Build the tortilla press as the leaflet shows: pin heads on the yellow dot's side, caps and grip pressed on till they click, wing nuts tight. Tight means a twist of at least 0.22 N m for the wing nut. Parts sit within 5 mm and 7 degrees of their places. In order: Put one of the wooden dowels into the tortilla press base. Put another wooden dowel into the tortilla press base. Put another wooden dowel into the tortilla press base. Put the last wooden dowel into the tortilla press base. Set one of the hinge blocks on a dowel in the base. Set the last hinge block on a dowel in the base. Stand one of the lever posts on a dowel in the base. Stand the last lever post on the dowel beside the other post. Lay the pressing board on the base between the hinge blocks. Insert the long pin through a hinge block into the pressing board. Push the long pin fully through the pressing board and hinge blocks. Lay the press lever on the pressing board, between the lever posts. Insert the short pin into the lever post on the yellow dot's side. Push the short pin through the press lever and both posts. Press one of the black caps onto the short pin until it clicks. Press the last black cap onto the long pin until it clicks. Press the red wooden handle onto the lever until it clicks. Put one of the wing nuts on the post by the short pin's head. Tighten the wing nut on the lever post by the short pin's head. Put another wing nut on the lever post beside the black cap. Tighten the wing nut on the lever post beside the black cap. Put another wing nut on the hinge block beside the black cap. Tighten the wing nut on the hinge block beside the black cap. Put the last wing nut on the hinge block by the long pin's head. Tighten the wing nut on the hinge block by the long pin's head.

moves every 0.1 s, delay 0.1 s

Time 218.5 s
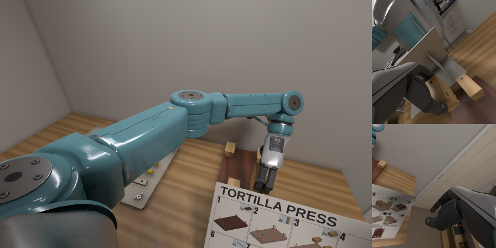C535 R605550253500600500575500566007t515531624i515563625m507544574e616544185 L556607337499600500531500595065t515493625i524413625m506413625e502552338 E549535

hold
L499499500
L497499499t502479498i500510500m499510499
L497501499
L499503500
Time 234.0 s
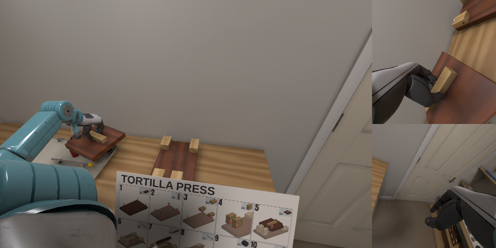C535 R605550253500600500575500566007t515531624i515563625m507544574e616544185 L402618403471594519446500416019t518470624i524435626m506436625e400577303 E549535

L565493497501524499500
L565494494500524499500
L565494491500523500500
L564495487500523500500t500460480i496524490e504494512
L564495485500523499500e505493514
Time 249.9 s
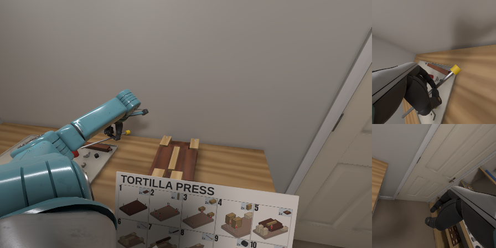C535 R605551253500600500575500566007t515531624i515563625m507544574e616544185 L422618396484596476583499444000t517464606i519446608m507455563e416575326 E549535

L512479522498491501500e525478526
L516474521499493500500e529485524
L519470519499494500500e534491521
L522471516499495500500e535491518
L524474509500498500500e521484513
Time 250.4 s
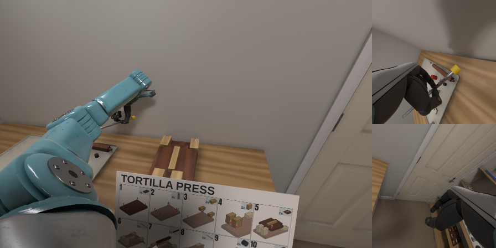C535 R605550253500600500575500566007t515531624i515563625m507544574e616544186 L430605406487595470590499457000t517464606i519446608m507455563e430565340 E549535

L524478501e504475508
L522481497501501499500e497470506
L521483496e499471505
L524484494500502498500e500473504
L529486490500503499500e501474503
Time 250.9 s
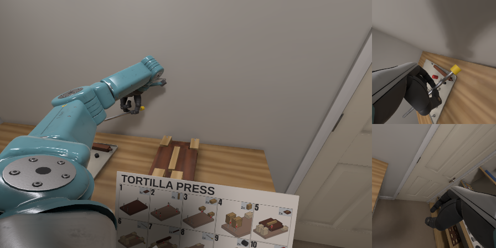C535 R605550253500600500575500566007t515531624i515563625m507544574e616544185 L442595406488595471590499457000t517464606i519446608m507455563e435554345 E549535

L531487487500504499500e502475503
L533487486500504499500e504476502
Re500500501 L543488481501507498500e508477502
Re500500500 L554490477502509498500e513478503
L560495475502511498500e520485506
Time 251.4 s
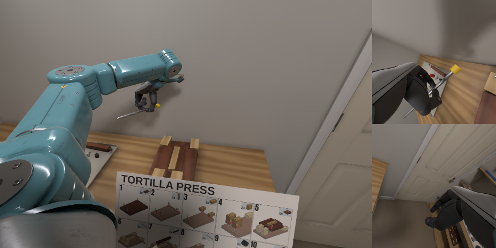C535 R605550253500600500575500566007t515531624i515563625m507544574e616544185 L462588398487596474585497448000t517464606i519446608m507455563e437541346 E549535

L562501477502512498500e526492507
L563509479502514498500e530496507
L562515483503515498500
L561521487503515498500
L560526490504516498500
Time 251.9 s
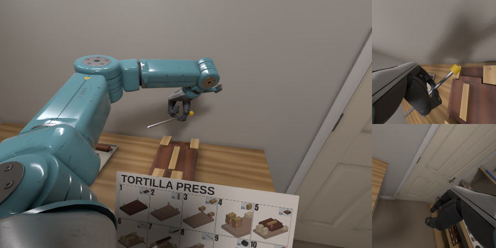C535 R605550253500600500575500566007t515531624i515563625m507544574e616544185 L494592388485597482571498429000t517464606i519446608m507455563e450536349 E549535

L558532495505516498500
L555536499505517498500
L552540504505518498500e540515497
L549542508506519497500e537517495
L546545511507520497500e534522493
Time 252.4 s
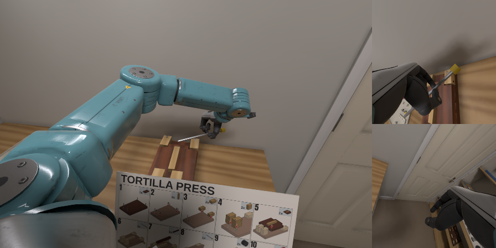C535 R605550253500600500575500566007t515531624i515563625m507544574e616544185 L523610388483598495546503411000t517464606i519446608m507455563e472542350 E549535

L542547514508521497500e530525491
L538547516509523497500e524527490
L533545517510524496500
L524539515511524495500
L516531512510523495500
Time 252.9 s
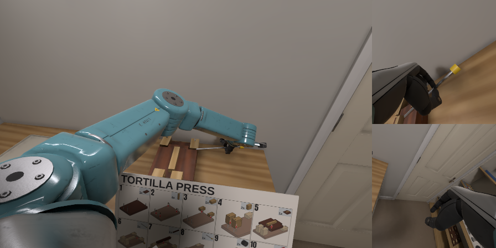C535 R605551254500600500575500566007t515531624i515563625m507544574e616544185 L543634396490598515509516402000t517464606i519446608m507455563e487556345 E549535

L509524508508519496500
L504520505506513497500
L501512503
L500504502502502499500
hold
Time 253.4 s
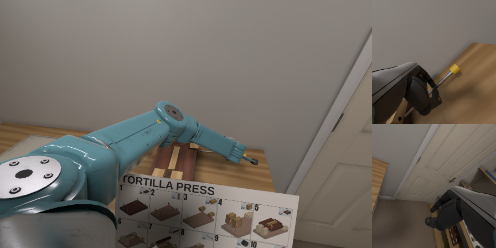C535 R605551253500600500575500566007t515531624i515563625m507544574e616544185 L548645399500597526487526404000t517464606i519446608m507455563e486564344 E549535

hold
hold
hold
L500499502500497504500
L499498503501494507500
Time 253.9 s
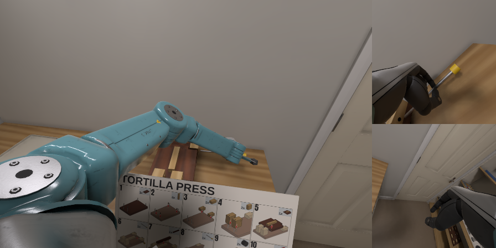C535 R605551254500600500575500566007t515531624i515563625m507544574e616544185 L547644399499596527487526404000t517464606i519446608m507455563e486564344 E549535

L500498501501495505500
hold
hold
hold
hold
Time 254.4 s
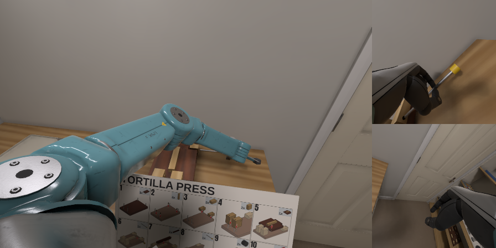C535 R605551254500600500575500566007t515531624i515563625m507544574e616544185 L547644400492596527490527404000t517464606i519446608m507455563e490565342 E549535

L500500499500501499500
L499500499499501498500
L497500500
L496500501
L495500501
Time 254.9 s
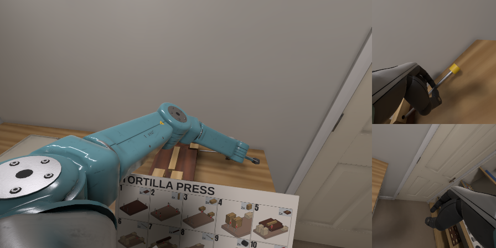C535 R605551254500600500575500566007t515531624i515563625m507544574e616544185 L546644400494596527490526404000t517464606i519446608m507455563e489564343 E549535

L493499501
L492499501
L493500501
hold
hold
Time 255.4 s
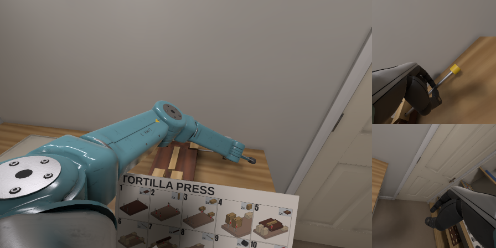C535 R605551254500600500575500566007t515531624i515563625m507544574e616544185 L543644400494596527490526404000t517464606i519446608m507455563e485564344 E549535

hold
L493500501
L485499502
L482499503
L483500503
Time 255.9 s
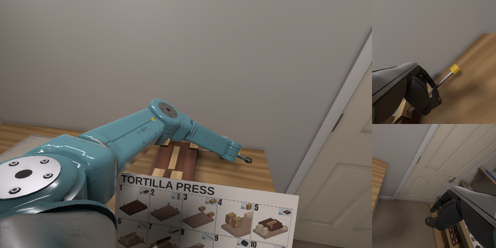C535 R605551254500600500575500566007t515531624i515563625m507544574e616544185 L539644401494596527490526404000t517464606i519446608m507455563e482563345 E549535

L486500503
L488500502
L484500502
L479500503t500497499i501505497e483494505
L476499504e481493505
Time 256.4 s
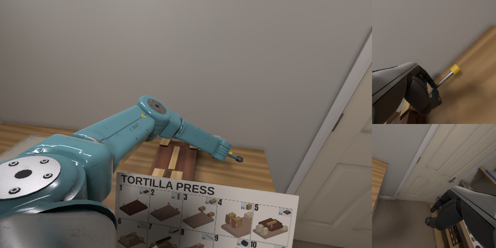C535 R605551254500600500575500566007t515531624i515563625m507544574e616544185 L531644402494596527490526404000t517464606i519446608m507455563e475562347 E549535

L477499504e481494504
L482500503
L487500502
L493500501
hold
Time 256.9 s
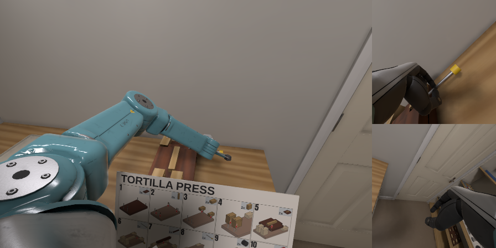C535 R605550253500600500575500566007t515531624i515563625m507544574e616544185 L521644403494596527490526404000t517465606i519446607m507455563e467559349 E549535

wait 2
L500500500t500498499i500502499
Lt500499500i500501500
Lt500501500i500499500
Lt500502500i500498500
Lt500503500i500498499
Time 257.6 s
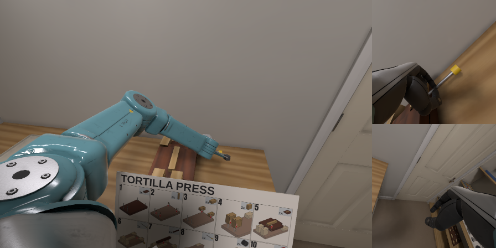C535 R605550253500600500575500566007t515531624i515563625m507544574e616544185 L521644404494596527490526404000t517466607i519446608m507455563e466559349 E549535

Lt500503500i499497500
Lt500503500i499493500m500501504
Lt500501500m500500506
Lm500500506
Lt501499500m500500506
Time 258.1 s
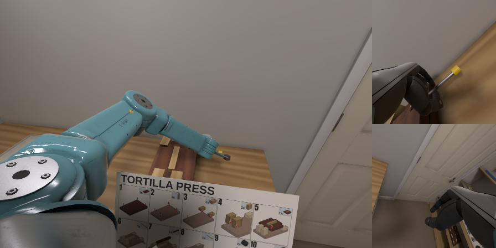C535 R605550253500600500575500566007t515531624i515563625m507544574e616544185 L521644404494596527490526404007t517470607i518439608m507456567e466559349 E549535

L500493500m500501505
L500482500
L500478500
L500486500
L500495500m500499501
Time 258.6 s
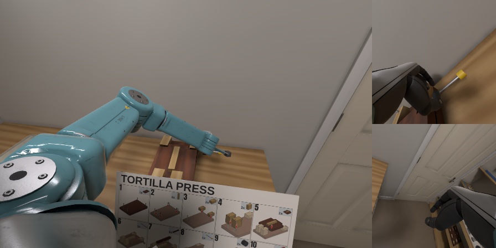C535 R605550253500600500575500566007t515531624i515563625m507544574e616544185 L521638404494596527490526404007t518469607i518437608m507457573e464556350 E549535

hold
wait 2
Lt500501501i500499502
Lt500508509i498490511
Lt501519516i497475517
Lt499533515i498466512
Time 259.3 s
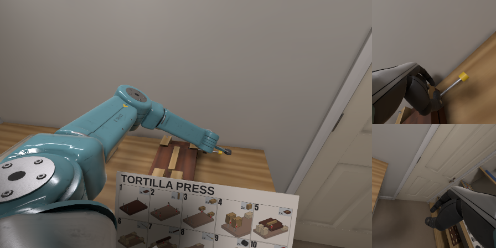C535 R605550253500600500575500566007t515531624i515563625m507544574e616544185 L521637404494596527490526404011t518471610i517434613m507456574e463556350 E549535

Lt498533507i500473504
Lt498522501i500485500
Lt498511499i500493499
hold
hold
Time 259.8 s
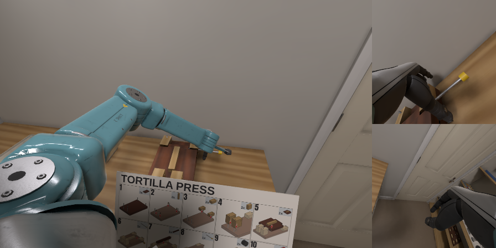C535 R605550253500600500575500566007t515531624i515563625m507544574e616544185 L521637404494596527490526404070t516511624i515396624m507456574e463556350 E549535

L511497497497499502500t500493501i500506501
L523494493494498505500t500487502i500511502
L537490489491496508500t500486501i500513501e543494496
L543489486489495510500i500512500e553495491
L545494486488495510500i500511500
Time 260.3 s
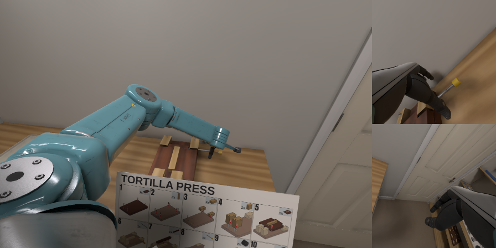C535 R605550253500600500575500566007t515531624i515563625m507544574e616544185 L529635401487597519492518402054t515500626i515406626m507456574e473554349 E549535

L540504487488495509500t500497499i500511500
L525515491491497506500t500492500i500512500
L510520496496498503500t500489500i500512500
L501515500t500490500i500512500
L500506501500500500500t499491500i500513500
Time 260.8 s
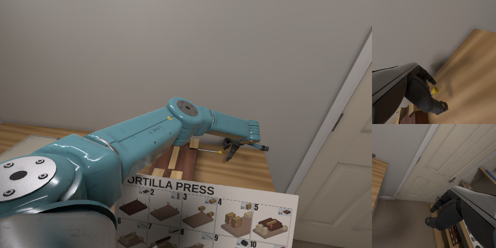C535 R605550253500600500575500566007t515531624i515563625m507544574e616544186 L545638395474597501498500400034t515489625i515425626m507456574e496560340 E549535

Lt500491500i500506500
Lt500490500i500505500
Lt500488500
Lt500498499i501505499
Lt500494498i501508498m500500497
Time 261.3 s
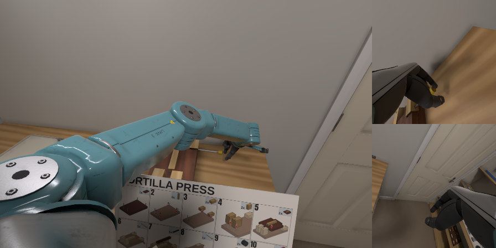C535 R605550253500600500575500566007t515531624i515563625m507544574e616544185 L545640395474597500498500400013t515474625i515437626m507456574e497562339 E549535

L498500500t500499500i500501500m499500500
L494500500t500495499i500502499m499500500
L491500501t501493499i501504499m500500497
L490500502t500501500i500497500m500500501
L488500502t500501501i499495501
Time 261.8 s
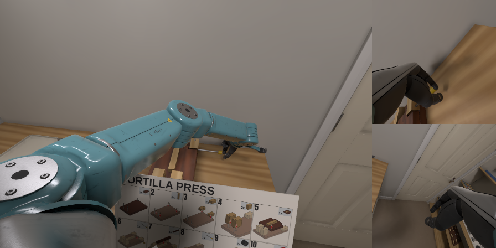C535 R605550253500600500575500566007t515531624i515563625m507544574e616544185 L543640395474597501498500400003t515468623i516443624m506456573e495561341 E549535

L483500503m500500502
L478500504
L477499504
L478499504e480492509
L478500504e481492507
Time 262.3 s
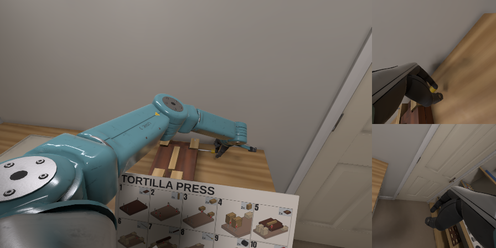C535 R605550253500600500575500566007t515531624i515563625m507544574e616544185 L534639397474597501498500400006t515469624i515439625m506456574e486559345 E549535

L477500503
L477500503
L480501503
L486500503
L491500502
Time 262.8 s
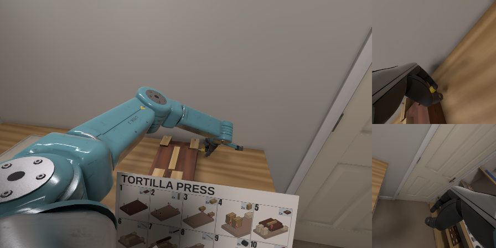C535 R605551254500600500575500566007t515531624i515563625m507544574e616544185 L522640398474597501497500400006t515469624i515439625m506456574e475556348 E549535

L494500501i500498501
L495500501
hold
hold
Li499499500
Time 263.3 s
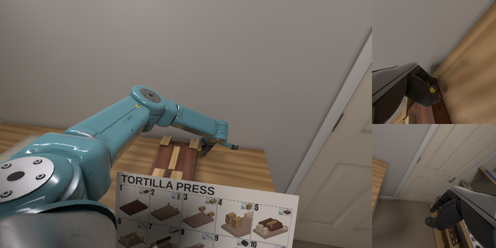C535 R605551253500600500575500566007t515531624i515563625m507544574e616544185 L519640399474597501497500400007t515469624i516438626m506456574e472556349 E549535

hold
L501499500
L505491499i499498500
L509480498
L509467498i500499500
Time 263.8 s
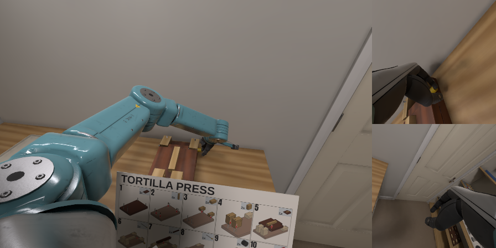C535 R605551253500600500575500566007t515531624i515563625m507544574e616544185 L520638399474597501498500400007t515469624i515438626m506456574e473555349 E549535

L506461499i500501500e495479503
L501470500
L497484501
L497495500
hold
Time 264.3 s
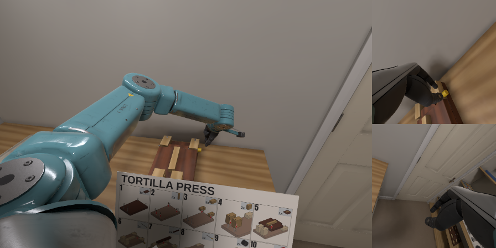C535 R605551254500600500575500566007t515531624i515563625m507544574e616544185 L522624399474597501498500400007t515469624i515438626m506456574e470548350 E549535

hold
hold
B497503503
B489511512
B478521525
B468531536
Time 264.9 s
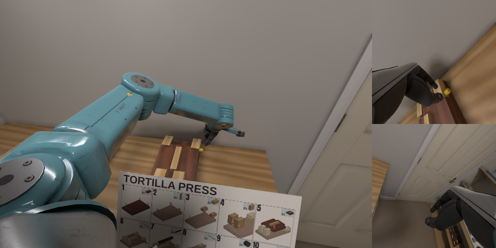C535 R604551254500600500575500566007t515531624i515563625m507544574e615544186 L521623399474596501498500400007t515469624i515438626m506456574e468547350 E549535

B462537542
B460538544
B463535541
B469529535
B479520524
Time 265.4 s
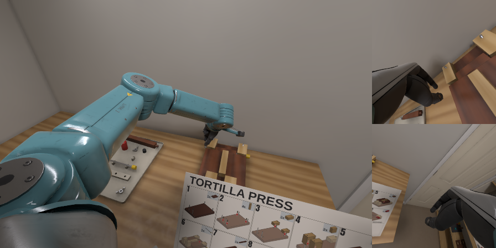C535 R605550253500600500575500566007t515531624i515563625m507544574e617544185 L522624398474597500498500400007t515469624i515438626m506456574e470547350 E549535

B490510512
B497508508
B497518515
B492533528
B487545539
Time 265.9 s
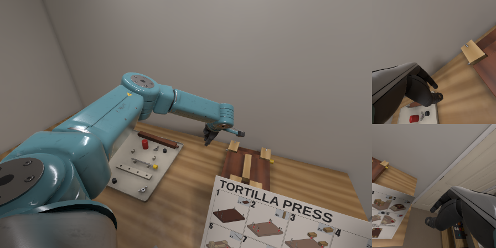C535 R604551254499600501575500566007t515531624i515563625m507544574e614544187 L521623399474596501497500400007t515469624i515438626m506456574e468548351 E549535

B484552545
B484553545
L502499499 B486547540
B489537532
B493523520
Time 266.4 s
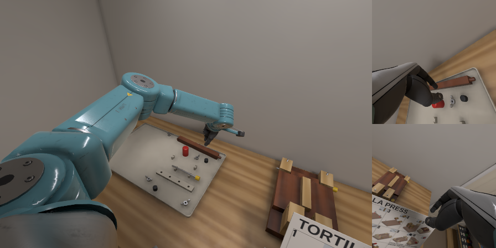C535 R605551253500600500575500566007t515531624i515563625m507544574e617544185 L522624398474597500498500400007t515469624i515438626m506456574e470547350 E549535

hold
hold
hold
hold
hold
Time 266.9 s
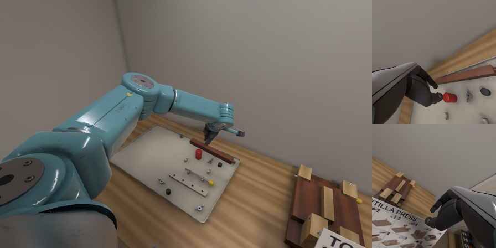C535 R605551254500600500575500566007t515531624i515563625m507544574e616544186 L522623399474597501497500400007t515469624i515438626m506456574e469547351 E549535

hold
hold
hold
hold
hold
